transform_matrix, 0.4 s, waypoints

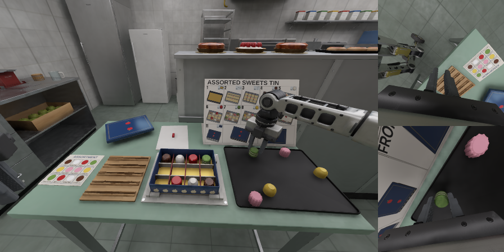R 514 -324 897, 0 0 -100, -80 -60 0, 33. L 308 310 1032, 0 0 -100, 94 34 0, 16. Base. Camera 129 -9 1270, 84 -9 -54, -10 -99 0
right matrix: 0.604 -0.797 -0.004 0.514 -0.797 -0.604 0.002 -0.324 -0.004 0.002 -1.000 0.897; gripper: 0.033
left matrix: -0.343 0.939 0.003 0.308 0.939 0.343 -0.004 0.310 -0.005 0.002 -1.000 1.032; gripper: 0.016
base: 0.000 0.000 0.000

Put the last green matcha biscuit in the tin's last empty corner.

right matrix: 0.603 -0.798 -0.003 0.514 -0.798 -0.603 0.002 -0.323 -0.003 0.001 -1.000 0.928; gripper: 0.042
